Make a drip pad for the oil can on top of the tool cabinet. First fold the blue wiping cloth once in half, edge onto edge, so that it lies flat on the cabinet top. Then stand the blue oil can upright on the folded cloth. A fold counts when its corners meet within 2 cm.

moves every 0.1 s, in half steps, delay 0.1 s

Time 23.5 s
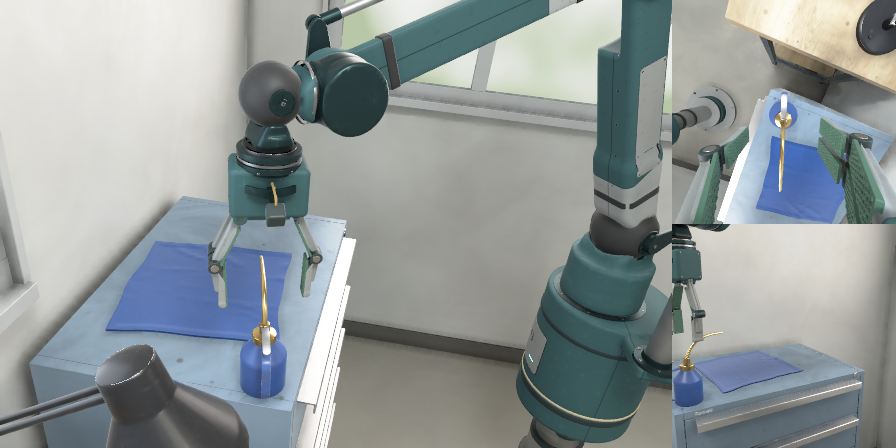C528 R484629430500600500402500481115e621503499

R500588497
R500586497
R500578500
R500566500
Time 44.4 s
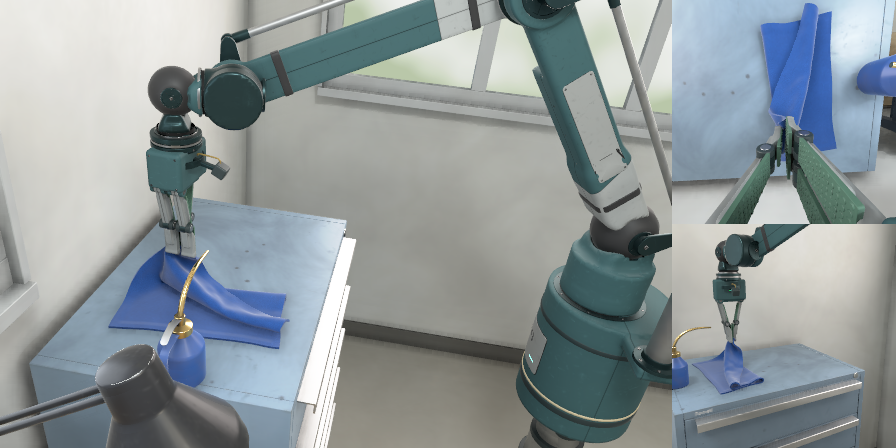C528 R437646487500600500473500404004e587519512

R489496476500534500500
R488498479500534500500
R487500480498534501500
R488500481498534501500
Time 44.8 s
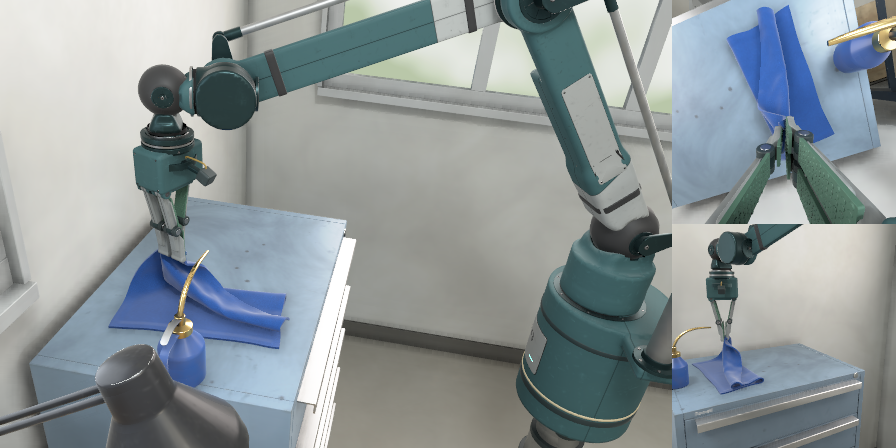C528 R434645481501600500446501416004e584521509

R490504480500534500500
R487506480501534502500
R487508480500534503500
R487508480498536501500
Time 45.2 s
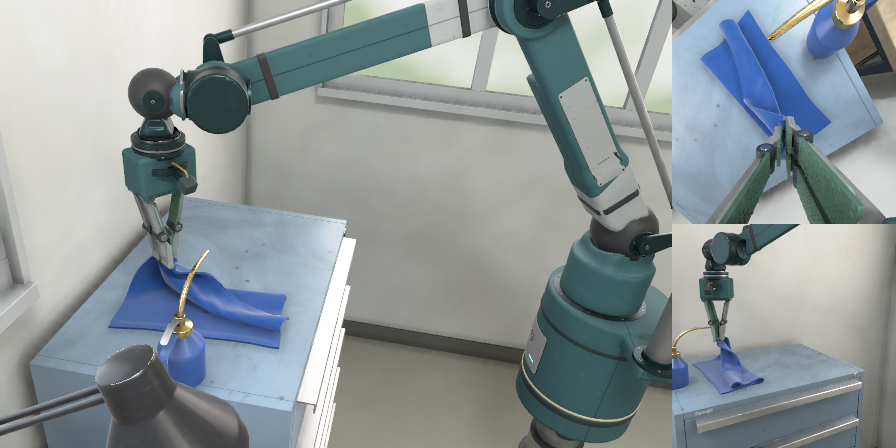C528 R432646477500600500425500433004e582524507

R485510481498536501500
R484514482500534500500
R482518481500534500500
R480524480498534501500
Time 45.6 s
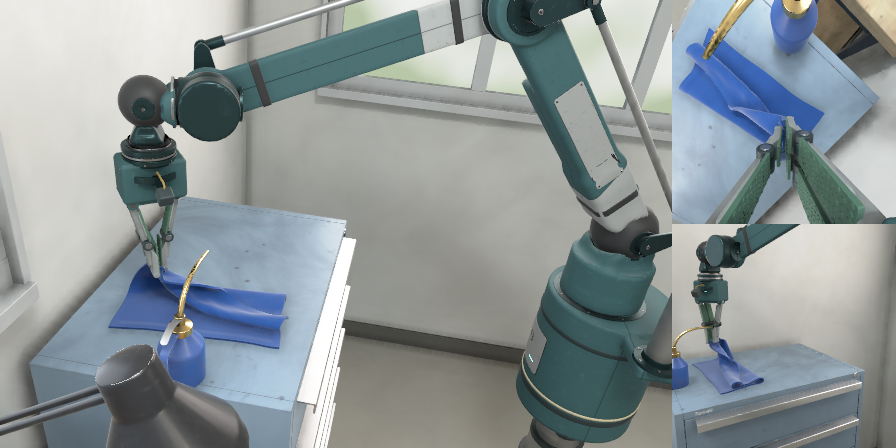C528 R428649473500600500410500456004e578527505

R480526480498534501500
R478528479498534501500
R480528480500534500500
R481528482500534500500
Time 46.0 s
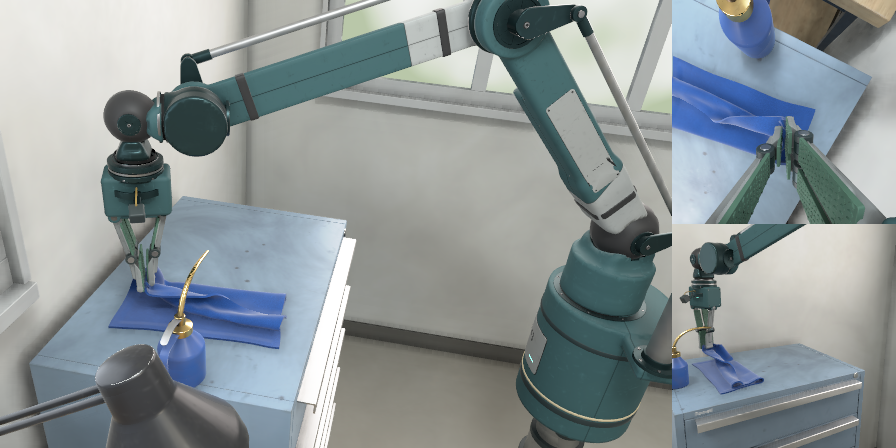C528 R424655468500600500402500481004e572533502

R485522487500526503500
R492508493
hold
R500500500
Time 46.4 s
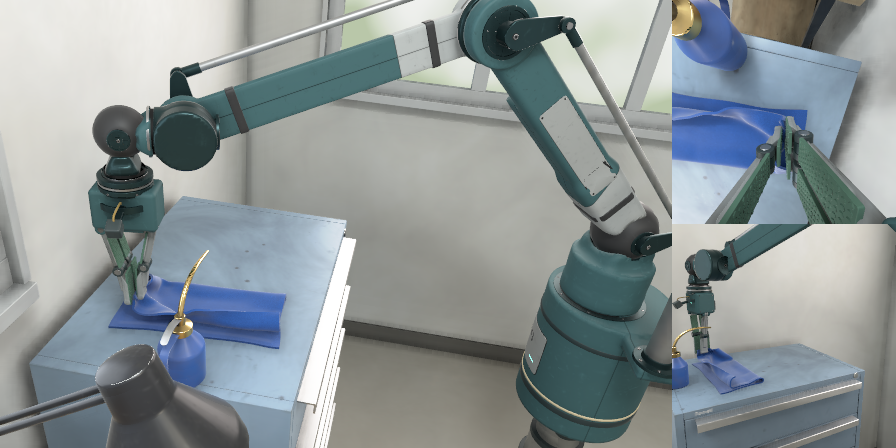C528 R421658466500600500400500496004e570535501

hold
hold
R500500500500502497500
R500502500
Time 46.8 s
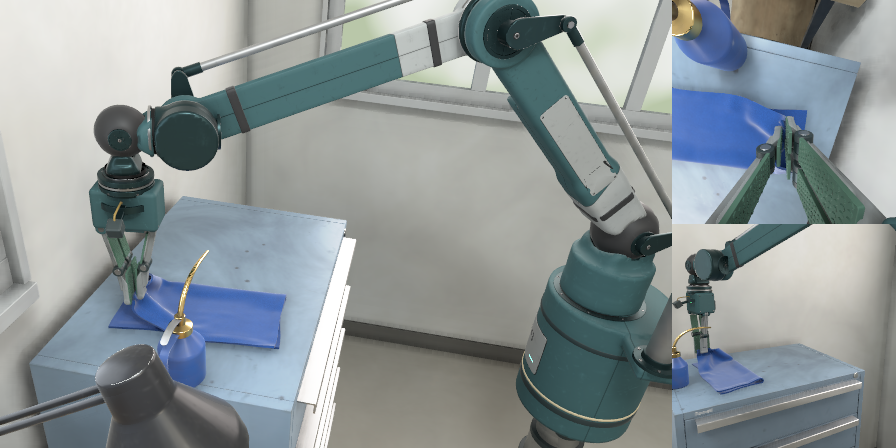C528 R421658466500600500400500496004e570535501

R495518496
R488536491
R483546488
R486542488500500500518
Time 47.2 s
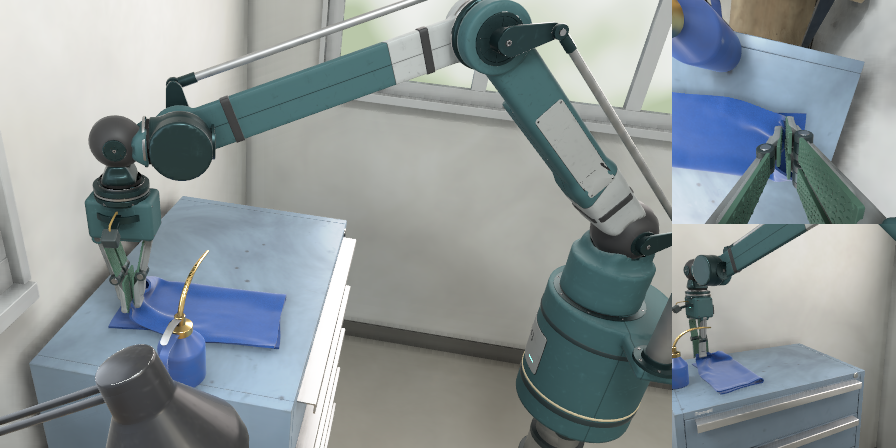C528 R419665464501600500400501496004e566539500

R489526493
R496508498
R500500500
hold
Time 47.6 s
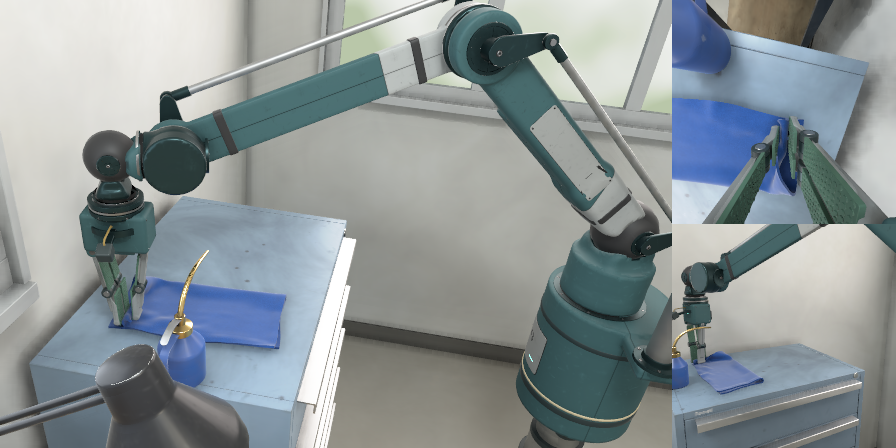C528 R417668463501600500400501496022e565542499

hold
R498498501500500500521
R481494502
R457484503500500500526
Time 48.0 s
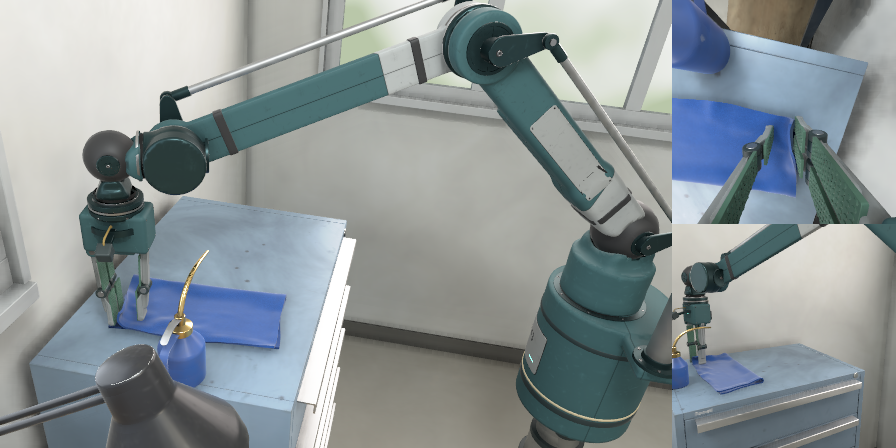C528 R416668463500600500400500496043e564542499

R457458503
R474428502500500503514
R487424500
R492444499500500503500
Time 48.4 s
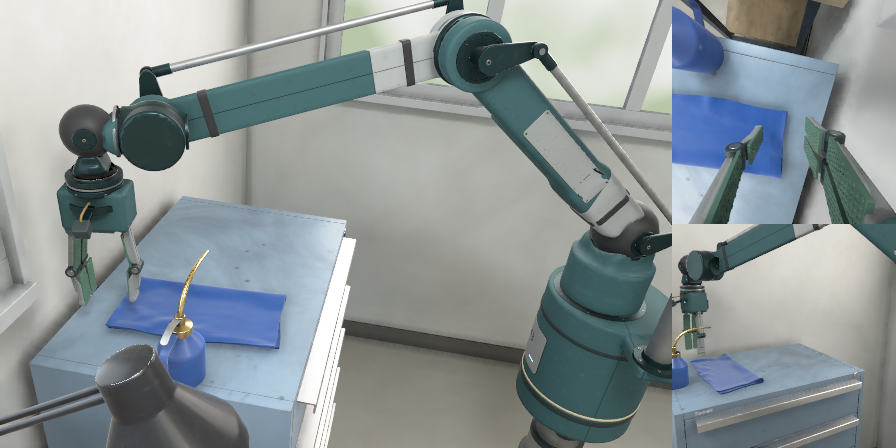C528 R409655464501600500400501496070e562545500

R496470498
R500488500
hold
hold
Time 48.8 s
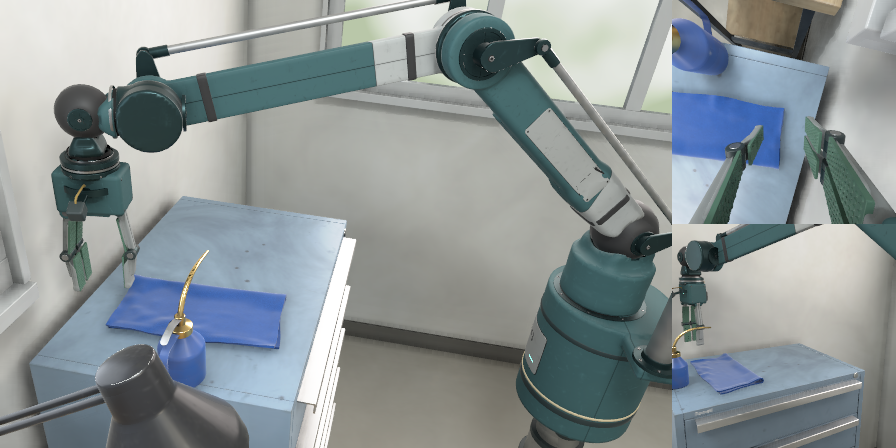C528 R408651464500600500400500496070e562544500

R513478487500504500509
R526452478500506500522
R538432470500508500500
R542428470500508500536
